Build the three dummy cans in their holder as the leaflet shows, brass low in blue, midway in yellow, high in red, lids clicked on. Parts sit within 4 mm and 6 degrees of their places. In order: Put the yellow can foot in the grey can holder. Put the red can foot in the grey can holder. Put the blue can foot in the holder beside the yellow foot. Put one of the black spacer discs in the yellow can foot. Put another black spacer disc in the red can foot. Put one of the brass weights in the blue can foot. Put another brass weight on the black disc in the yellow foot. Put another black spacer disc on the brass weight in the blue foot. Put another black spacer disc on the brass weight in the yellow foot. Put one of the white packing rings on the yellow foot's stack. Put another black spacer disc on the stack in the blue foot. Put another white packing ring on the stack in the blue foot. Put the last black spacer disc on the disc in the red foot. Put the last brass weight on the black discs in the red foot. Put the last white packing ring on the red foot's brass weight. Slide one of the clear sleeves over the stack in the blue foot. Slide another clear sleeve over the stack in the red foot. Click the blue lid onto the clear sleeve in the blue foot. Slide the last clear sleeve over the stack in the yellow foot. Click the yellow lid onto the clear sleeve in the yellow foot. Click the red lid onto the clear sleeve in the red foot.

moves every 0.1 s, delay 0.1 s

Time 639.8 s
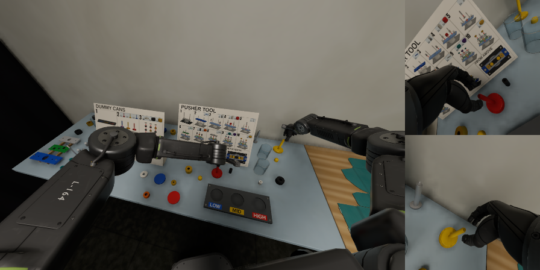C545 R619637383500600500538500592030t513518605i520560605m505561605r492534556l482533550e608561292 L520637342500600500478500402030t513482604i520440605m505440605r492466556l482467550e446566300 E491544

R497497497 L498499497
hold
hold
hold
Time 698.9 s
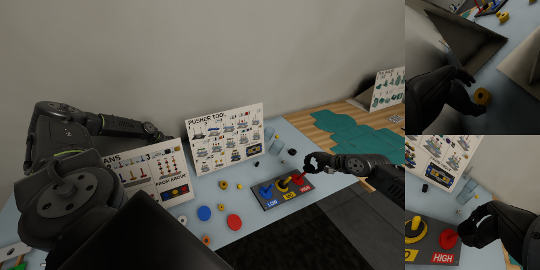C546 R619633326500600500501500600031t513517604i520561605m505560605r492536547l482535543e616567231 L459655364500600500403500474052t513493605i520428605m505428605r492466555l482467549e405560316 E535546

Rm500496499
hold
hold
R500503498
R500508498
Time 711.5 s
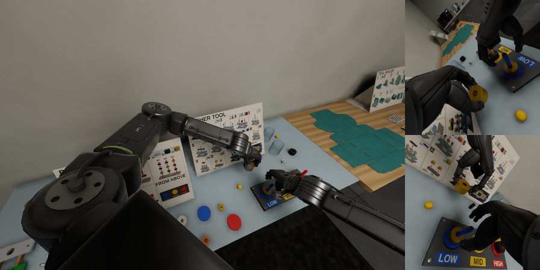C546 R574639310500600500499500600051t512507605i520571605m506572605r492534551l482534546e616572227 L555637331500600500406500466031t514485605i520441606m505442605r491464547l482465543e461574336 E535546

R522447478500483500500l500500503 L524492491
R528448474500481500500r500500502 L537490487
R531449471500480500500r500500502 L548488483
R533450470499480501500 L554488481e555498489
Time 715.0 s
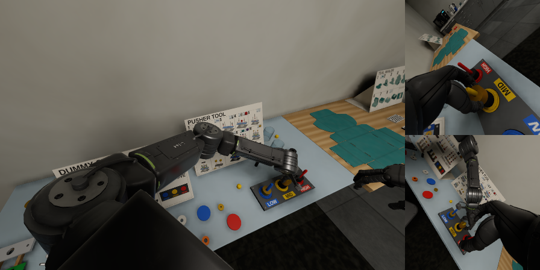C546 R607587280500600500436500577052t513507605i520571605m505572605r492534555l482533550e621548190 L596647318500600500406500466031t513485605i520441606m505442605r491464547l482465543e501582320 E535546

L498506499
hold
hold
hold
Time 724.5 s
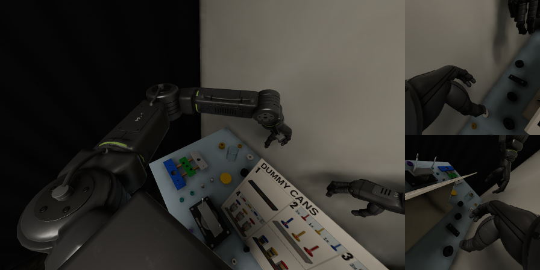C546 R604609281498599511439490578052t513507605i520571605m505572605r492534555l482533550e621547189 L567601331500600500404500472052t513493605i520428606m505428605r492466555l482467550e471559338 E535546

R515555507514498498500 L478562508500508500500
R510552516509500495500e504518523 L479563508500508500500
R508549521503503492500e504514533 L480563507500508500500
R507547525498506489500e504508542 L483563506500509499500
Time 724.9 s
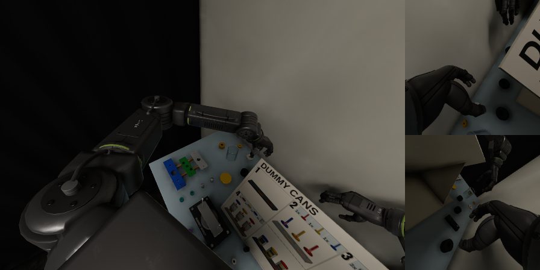C546 R610627284499597526437480575052t513507605i520571605m505572605r492534555l482533550e621557189 L560622334500600500402500482052t513493605i520428606m505428605r492466555l482467550e464568338 E535546

R506547525494508487500e502502549 L485563504500509499500
R504549521493509487500e500496557 L489561502500508500500
R503548516493509488500e497494558 L492556501500507500500
R502540510495507490500e495496549 L495544500
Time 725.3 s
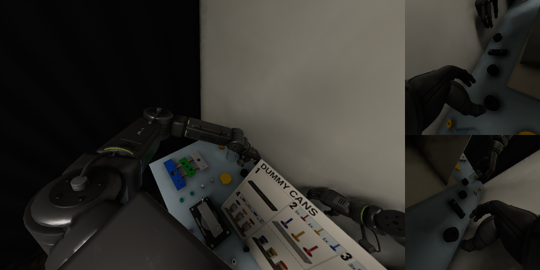C546 R613645291514597518442493581052t513507605i520571605m505572605r492534555l482533550e623559204 L556645335500600500400500492052t513493605i520428606m505428605r492466555l482467550e461578336 E535546

R501528505e495499534 L497529500
R499515502e497503518 L498515499
Re498502510
Re499501505
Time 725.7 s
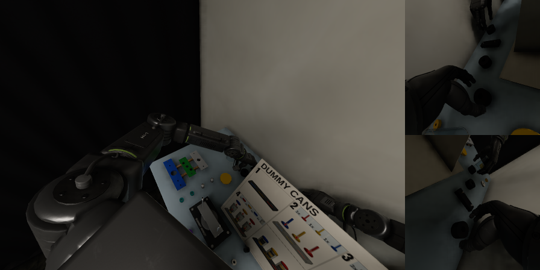C546 R614654293521597514446499584052t513507605i520571605m505572605r492534555l482533550e621558216 L555654335500600500400500495052t513493605i520428606m505428605r492466555l482467550e463582333 E535546

Re499500503
Re500503500
hold
hold
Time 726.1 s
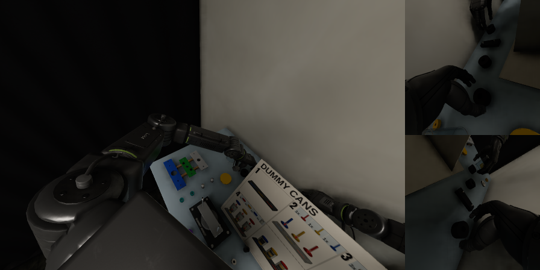C546 R614655293522597514446500584052t513507605i520571605m505572605r492534555l482533550e621558217 L555655335500600500400500495052t513493605i520428606m505428605r492466555l482467550e463583333 E535546

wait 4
L500500499
hold
hold
L499499498
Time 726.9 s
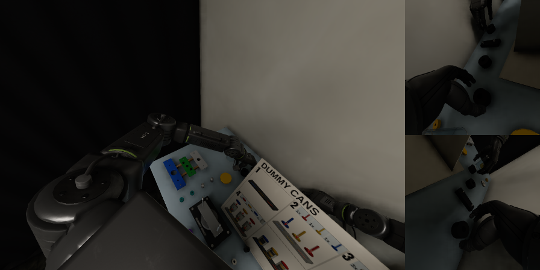C546 R614654293522597514446500584052t513507605i520571605m505572605r492534555l482533550e621558217 L556654335500600500400500495052t513493605i520428606m505428605r492466555l482467550e463583334 E535546

hold
L499499499
hold
R499502500t500505500i499495500m500495500 L499503500t500496500i499504500m500505500
R499508500 L499508500
R498512500i500495500m500495500 L498513500t500496500i500505500m500505500
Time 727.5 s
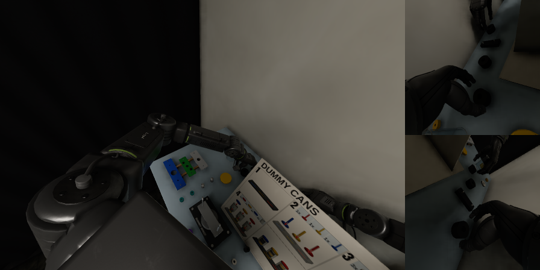C546 R614654293522597514446500584050t513508605i520570605m505571605r492534555l482533550e621558217 L556654335500600500400500495050t513492605i520429606m505430605r492466555l482467550e463583334 E535546

R498513499t500504500i500495500m500495500 L499513500t500496500i500505500m500505500
R499510499t500504500i500495500m500495500 L499511500t500496500i500505500m500505500
R498507499t500504500i500495500m500495500 L499507499t500496500i500506500m500505500
R499504499t500504500i500495500m500495500 Lt500496500i500506500m500505500
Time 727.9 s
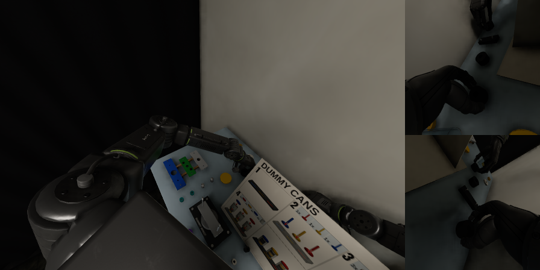C546 R614659293522597514446500584038t513513605i520563605m505564605r492534555l482533550e621562217 L555659336500600500400500495038t513487605i520436606m505437605r492466555l482467550e464585333 E535546

Rt500504500i500495500m500495500 L499501499t500495500i500506500m500505500
R499500499t500501500i500499500m500499500 Lt500499500i500501500m500501500
Rt501507499i500498499m500498499 Lt500493499i500503499m500502499l500500499
Rt501513498i499495499m500495498r500500498l501500498 Lt500487497i499505498m500505498r500500498l500500498
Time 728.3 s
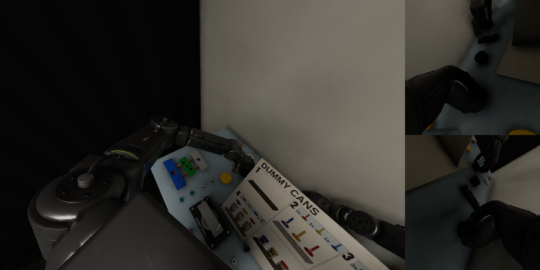C546 R614660293522597514446500584033t512515605i520560605m505560605r492534555l482533550e621564217 L555660336500600500400500495032t513485605i520441605m505440605r492466555l482467550e464586332 E535546

Rt501516497i499493499m500493498 Lt501483496i499507498m500507497
Rr500500498 Lt501485497m500507498r500500498l501500498
Rt502516496i499491498m500492497r500500498l501500498 Lt501484497i499508499m500508498r500500498l501499498
R499498500r500500498 L499498499r500500498
R499493500m499492498r500500498l500500498 L499494499r500500498l500500498
R498485499 L498487498
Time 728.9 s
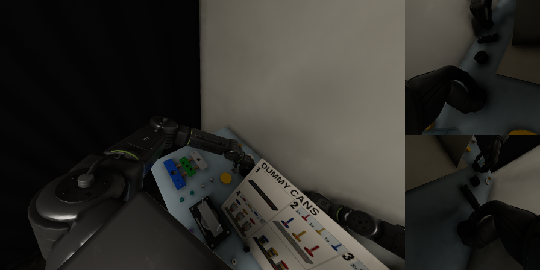C546 R614660293522597514446500584031t513516604i520560605m506559605r492534552l483533547e621564217 L555660336500600500400500495031t513484604i520441606m506440605r492466552l483466546e464586332 E535546

R498472498499500501500t501516497r500500498l500500498 L491474494500501500500i499508498r500500498l500500498
R496460497498499503500e504480484 L483462488
R494451494497498505500e505486471 L471456480500502500500r500500498l500499498
R492448491497497507500r500501498l500501498e505491464 L462455473500502500500
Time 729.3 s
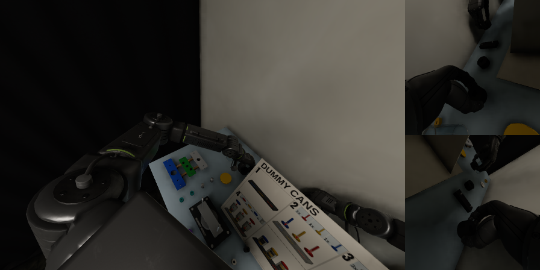C546 R613650293519597513445499584031t513516604i520560605m505559605r492534550l482533545e621558215 L552651333500600500400500495031t513484604i520441606m506440605r492466550l482466544e460582334 E535546

R491448487497498507500e503493464 L456457468500502500500e454477502
R489449485496498508500 L453459466500502500500r500499499l500499499
R488449485495500508500 L451462465499502500500
R487449486494501508500r500501499l500501500 L450464465499502501500
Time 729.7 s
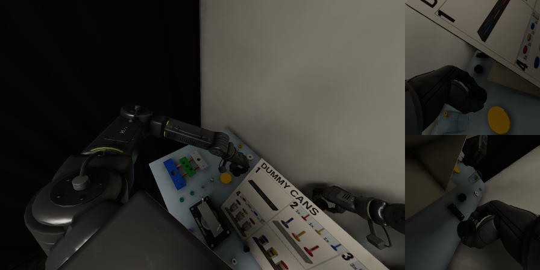C546 R610633289511599510443498582031t513516604i520560605m505559605r492535548l482534543e623554203 L538636323501600501400501498031t513484605i520441605m506440605r492465548l482465543e444575335 E535546

R487448488494502507500 L451469466499502501500
R488446489494502506500e498481485 L455474468499502501500t502484497r500499499
R488442490494501505500e497479487 L465484475
R487436489495501504500e496478486 L476493482
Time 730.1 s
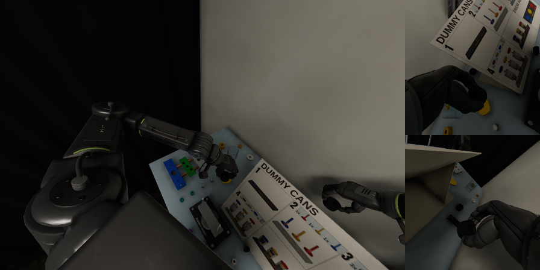C546 R606616285504600503445499584031t513516604i520560605m505559605r492536547l482535543e623549196 L522627312501600501400501499031t513484605i520441605m506440605r492465547l482465543e429570331 E535546

R486434488e495480484
R485435486
R486444486 L498500498
R489456487
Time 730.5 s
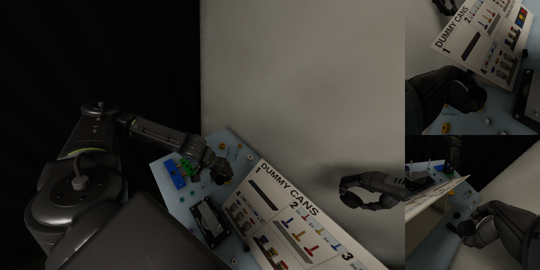C546 R602593281501600500446500584031t513516604i520560605m505559605r492536547l482535543e621542189 L518625309500600500400500500031t514484605i520441605m506440605r492464547l482465543e423568329 E535546

R492475491 L499500499500501500500
R495491495500500501500t500516497m501493498 L499500499
hold
hold
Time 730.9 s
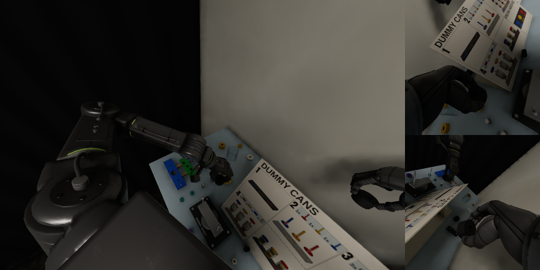C546 R599585278501600500446500584031t512516604i520560605m505559605r492536547l482535543e620540186 L518626309500600500400500501031t514484605i520441605m506440605r492464547l482465543e423568329 E535546

hold
R499500499
hold
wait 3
B497497499
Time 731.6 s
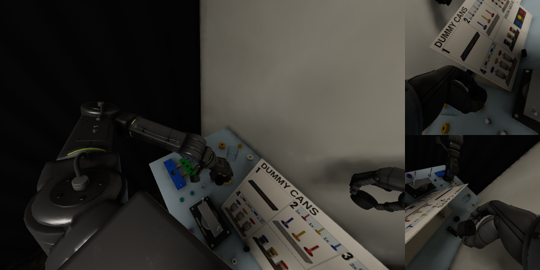C546 R599586278500600500446500584031t512516604i520560605m506559606r492536547l482535543e620540186 L518626309500600500400500501031t514484605i520441605m506440605r492464547l482465543e423568329 E535546

B493492497
B487486495
Lt500484497 B482480493
B477474491
